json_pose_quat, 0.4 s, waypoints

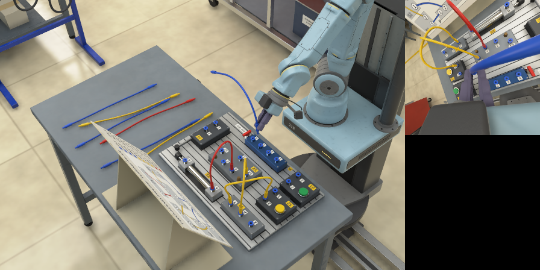R 457 71 222, 68 2 -73, -23 -94 -24, 9. Base. Camera 1201 881 1398, -37 -56 -74, -80 60 -5
{"arm": {"position": [0.457, 0.071, 0.222], "rotation": [0.072, -0.917, 0.156, -0.359], "gripper": 0.009}, "base": [0.000, 0.000, 0.000]}

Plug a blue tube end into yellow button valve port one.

{"arm": {"position": [0.478, 0.192, 0.147], "rotation": [-0.011, -0.930, 0.130, -0.345], "gripper": 0.000}}
